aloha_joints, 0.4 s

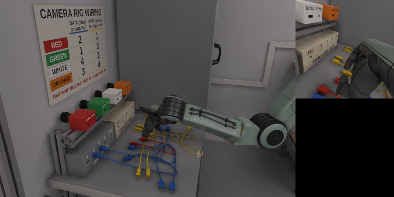R joints -42 31 82 -55 -98 99, 674 284 56, 47 1 -88, 40 -90 20, 8, tips 22 37 129, 24 76 130, 8 52 89, -13 48 80. Torso joints 544. Camera 197 963 512, 53 -77 -36, -83 -56 0
[-0.738, 0.539, 1.436, -0.952, -1.712, 1.725, 0.07, 0.022, 0.037, 0.129, 0.024, 0.076, 0.130, 0.008, 0.052, 0.089, -0.013, 0.048, 0.080, 0.544]

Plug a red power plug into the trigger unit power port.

[-0.721, 0.604, 1.353, -0.898, -1.785, 1.767, 0.08, 0.022, 0.036, 0.129, 0.023, 0.077, 0.130, 0.008, 0.052, 0.089, -0.013, 0.048, 0.079, 0.544]
